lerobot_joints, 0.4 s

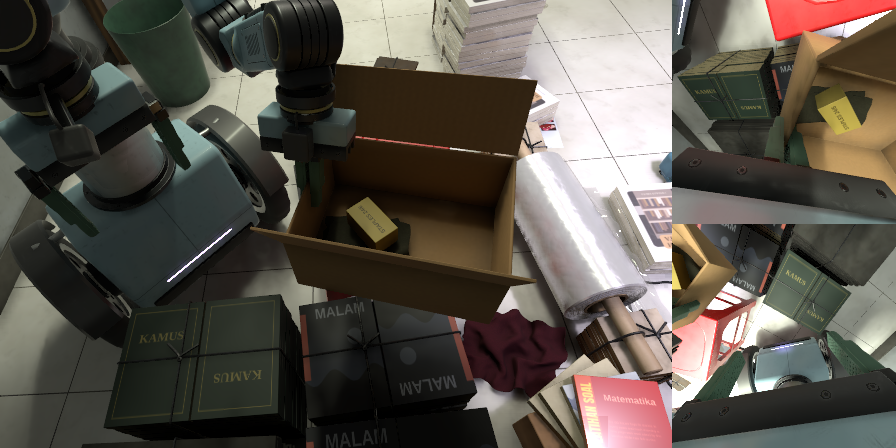R joints 101 19 -111 108 -85 70 -94, 381 -41 652, 0 0 -100, 0 -100 0, 110. L joints 21 2 -11 98 22 -106 137, 464 129 540, 15 -29 -95, 88 47 -1, 4. Torso joints 9. Camera 767 -70 979, -46 35 -82, 72 69 -11
{"right_j1.pos": 101.1, "right_j2.pos": 19.4, "right_j3.pos": -111.0, "right_j4.pos": 107.8, "right_j5.pos": -85.0, "right_j6.pos": 70.5, "right_j7.pos": -94.4, "right_grip.pos": 100, "left_j1.pos": 21.4, "left_j2.pos": 2.1, "left_j3.pos": -11.0, "left_j4.pos": 98.5, "left_j5.pos": 21.7, "left_j6.pos": -106.3, "left_j7.pos": 136.9, "left_grip.pos": 3, "t1.pos": 9.1}

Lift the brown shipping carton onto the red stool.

{"right_j1.pos": 101.1, "right_j2.pos": 19.4, "right_j3.pos": -111.0, "right_j4.pos": 107.9, "right_j5.pos": -85.0, "right_j6.pos": 70.5, "right_j7.pos": -94.3, "right_grip.pos": 100, "left_j1.pos": 14.4, "left_j2.pos": 17.0, "left_j3.pos": -9.1, "left_j4.pos": 109.1, "left_j5.pos": 36.7, "left_j6.pos": -107.9, "left_j7.pos": 131.0, "left_grip.pos": 0, "t1.pos": 8.8}
